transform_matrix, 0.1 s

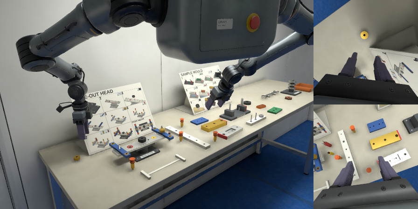R 341 -305 195, 53 0 -85, 0 -100 0, 66. L 485 325 127, 0 0 -100, 89 -46 0, 46. Base. Camera -585 478 618, 85 -42 -33, -45 -89 -3
right matrix: 0.850 0.001 0.526 0.341 0.000 -1.000 0.001 -0.305 0.526 -0.001 -0.850 0.195; gripper: 0.066
left matrix: 0.459 0.888 -0.001 0.485 0.888 -0.459 -0.003 0.325 -0.004 0.001 -1.000 0.127; gripper: 0.046
base: 0.000 0.000 0.000

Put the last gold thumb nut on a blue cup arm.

right matrix: 0.851 0.001 0.526 0.341 0.000 -1.000 0.001 -0.305 0.526 0.000 -0.851 0.195
left matrix: 0.180 0.984 0.000 0.491 0.984 -0.180 -0.004 0.358 -0.004 0.001 -1.000 0.104
